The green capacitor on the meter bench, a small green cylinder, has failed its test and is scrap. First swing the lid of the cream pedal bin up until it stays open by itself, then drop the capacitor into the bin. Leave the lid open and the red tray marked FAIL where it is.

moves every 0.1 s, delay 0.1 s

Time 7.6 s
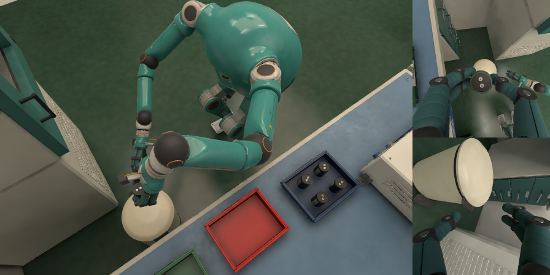C562 R417791364489550414493414450075t500454645i512545647m488545647e426744487 L453671300452587488466494594026t500523645i512482646m488478646e532670330

R499518500e500531503 Le489510501
R500516500e500528502 L500500500e489509501
R500514500e501525502 L500501500e491507501
R499510500e502521501 Le493505501
R500509500500501501500e503518501 Le494504501
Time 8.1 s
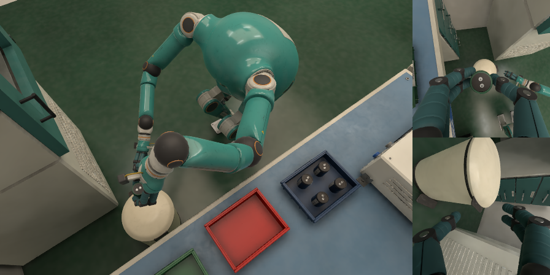C562 R417799364489550414493414450075t500454645i512545647m488545647e426757488 L453671300452587488466494594026t500523645i512482646m488478646e528674330

R500506500e503514501 L500501500
Re504509501
R500501500
hold
hold
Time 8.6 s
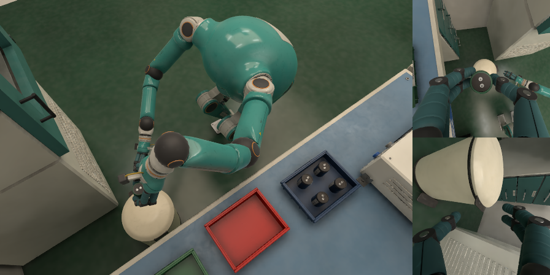C562 R416802364488550414493414450075t500454645i512545647m488545647e428763489 L453671300452587488466494594026t500523645i512482646m488478646e526675331

hold
L500500500501500500500
hold
hold
Li500507498m500515495
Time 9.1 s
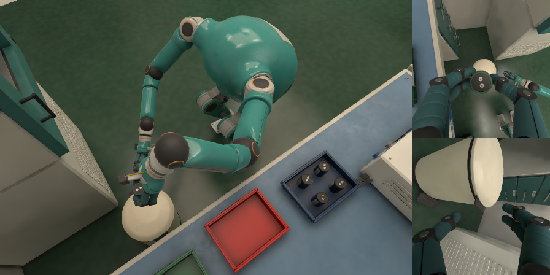C562 R416802364488550414493414450075t500454645i512545647m488545647e428763489 L453671300452587489466493594026t500523645i512482646m488478646e526675331

hold
R499502498
R494511490
R490521480
R489524474500500499500
R490520471
R492513468
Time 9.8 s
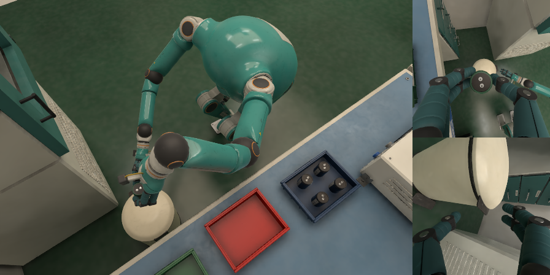C562 R412810355488550414493413451075t500454645i512545647m488545647e429759474 L453672300452587489466493594026t500523645i512482646m488478646e526675331

R495508466
R497502474500500500500
R497497484
R498491493
R500484497
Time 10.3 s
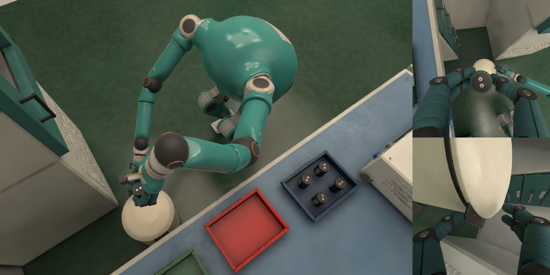C562 R409811342488549414493413451075t500454645i512545647m488545647e431749458 L453672300452587488466493594026t500523645i512482646m488478646e526675331

R501474499499500500500
R504464497497500501500
R510455493495500501500
R517450488494500501500
R519451486494500501500
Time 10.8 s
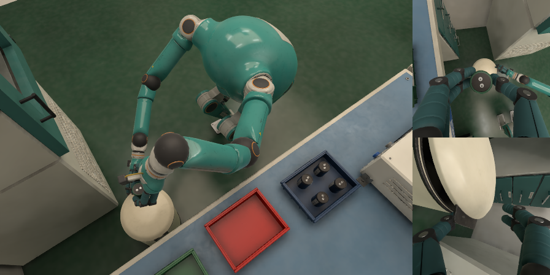C562 R412796340488546412494411454076t500452645i512545647m488545647e429752464 L453672300452587489466493594026t500523645i512482646m488478646e526675331

R521454485494500500500t500502500
R523457483494500500500
R525460481494500501500
R527463479494500501500t500503500
R528467477494500500500
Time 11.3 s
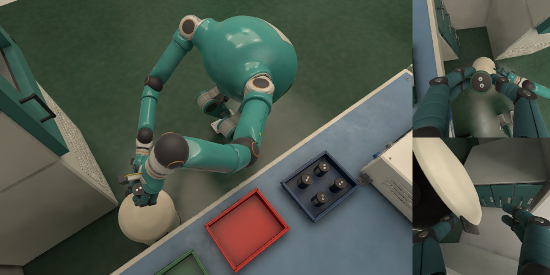C562 R425770330488536407495407465076t500452645i512545647m488545647e434753458 L453672300452587489466493594026t500523645i512482646m488478646e526675331

R529471475494500500500e519497477
R530474473494501501500e522496475
R531480472494501501500e527495474 L500500500
R532484472494500501500
R532488471494500500500
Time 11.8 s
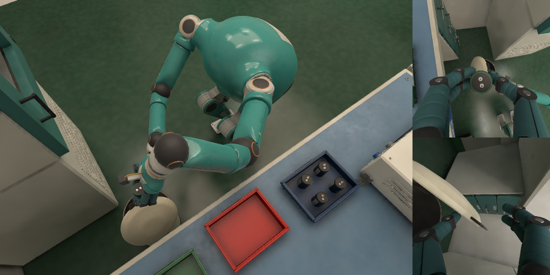C562 R439756317487526404496403474074t500454645i512545647m488545647e444751447 L453672300452587489466493594026t500523645i512482646m488478646e526675331

R531492471494500500500
R527496475495500501500
R522500481496501501500
R514501487t500500501
R509501491499500500500t500499501
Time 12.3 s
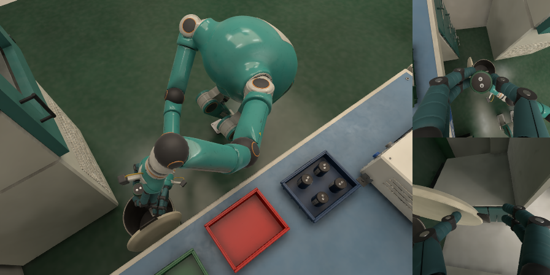C562 R456752302487516402498401484073t500455645i512545647m488545647e464746434 L453672300452587489466493594026t500523645i512482646m488478646e526675331

R504501496499500500500t500499500
hold
hold
hold
hold
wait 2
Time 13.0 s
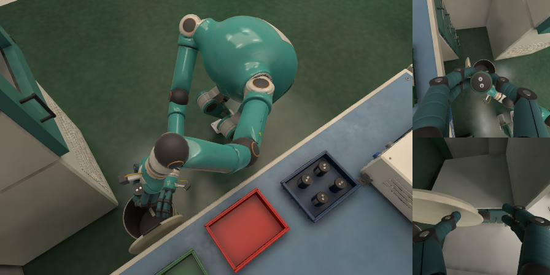C562 R457752301486515402498401485074t500454646i512545647m488545647e465745433 L453672300452587489466493594026t500523645i512482646m488478646e526675331

R499500500
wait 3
R501497514
R503494529 L499501501500500499500
R503495541 L491507506499500497500e497498502
R502494547e481534538 L482514510498499494500e491498504
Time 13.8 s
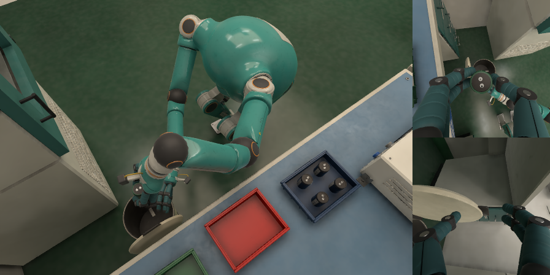C562 R458750311486515402498401485074t500454646i512545647m488545647e460756442 L451673301454588488465494594026t500523645i512482646m488478646e525675331

R495495551501501500500e481529540 L476522514497499492500
R489495552501502500500e481524540 L472529517497499490500
R481500549502502499500 L471537517497498489500e478505507
R475501547503503499500e479515537 L472540516496498490500e481507506
R473500547503503499500 L476542515496499491500m500516494
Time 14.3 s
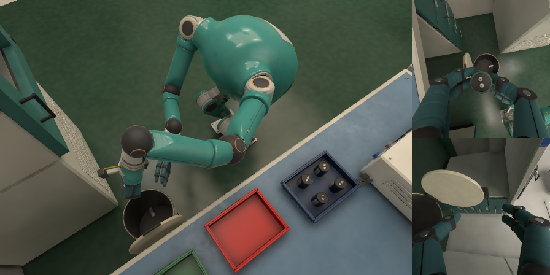C562 R452749336484518403496402482074t500454646i512545647m488545647e452766459 L439688308469593482463505593026t500523645i512482646m488478646e517676334

R473503547503503499500 L478546512497499491500
R472499546502503500500 L481545511497499493500
R473500546503504500500 L485547511497499493500
R472500545503504499500 L487549508497499494500
R472500546503503499500e481498542 L489549508497499494500
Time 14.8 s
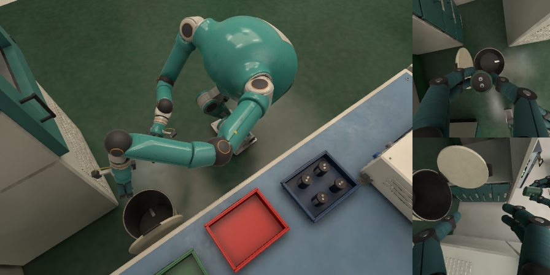C562 R438750361478523405494403477074t500454646i512545647m488545647e442772480 L429713315484596476463517591026t500523645i512482646m488478646e507685336

R473501546503503500500e481495544 L491549506497499495500
R473501545503503500500e484494544 L492550506497499496500
R475501543503503499500e487493542 L494551504497499496500
R477500540502503499500e489491540 L495550504497499496500
R480500534502503500500 L497551502498499497500
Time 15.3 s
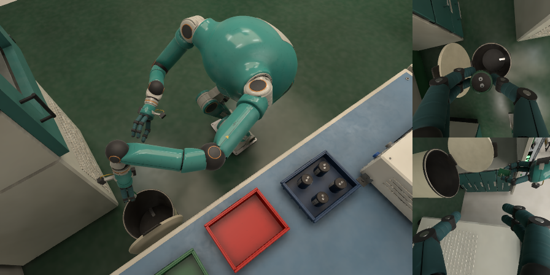C562 R424750386473529408491404472074t500454646i512545647m488545647e433769503 L425741317493595470463525590026t500523645i512482646m488478646e503697337

R484500526502502500500 L498551502498499497500
R491500515 L500551501497500497500
L500551502497500498500
R500500500 L501551501498499498500
L501551501498499498500
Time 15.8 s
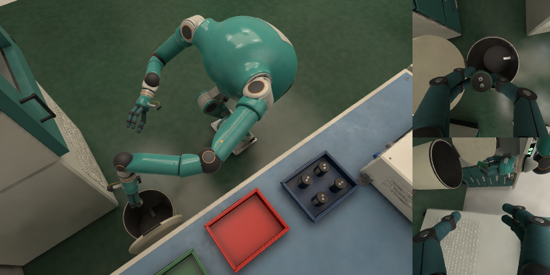C562 R418750396471531409490405471074t500454646i512545647m488545647e431766516 L425769318498594466464531588026t500523645i512482646m488478646e500710339

L502550500497500498500
R500500500 L502551500497500498500
L502545500498500499500
L502539500498500499500
L502532499498500499500
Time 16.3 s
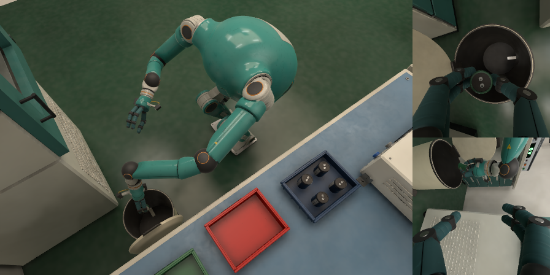C562 R418750396471531409490405471074t500454646i512545647m488545647e431766515 L426797318502592461465537586026t500523645i512482646m488478646e497725346

L502525500
L501513500
hold
hold
Lt500489496i500505499m500512496
L501497500t500496499i500502500m500504499
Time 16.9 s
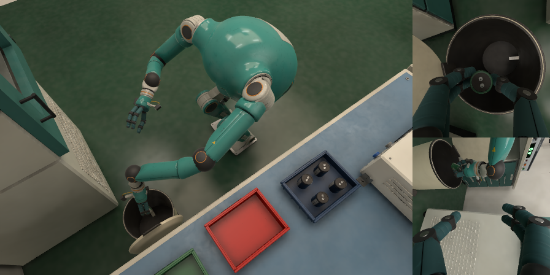C562 R418750396471531409490405471074t500454646i512545647m488545647e431766515 L426804318502592461465538586026t500523645i512482646m488478646e496728348

L501488503t500501500i500499500m500499500
L502477506t500502500i500498500m500498500
R500500500 L503466509t500503500i500497500m500497500
L504458510t500504500i500496500m500496500
L504454512t500512500i500485500m500488500
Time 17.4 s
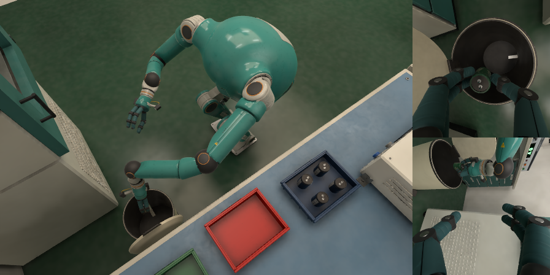C562 R418750396471531409490405471074t500454646i512545647m488545647e431766516 L427792321502592460465538586032t500526645i512480646m488475647e500721342

L505454512t500519500i500477500m500481500
L504461510t500523500i500473500m500477500
L503469508t500516500
L502482505
hold
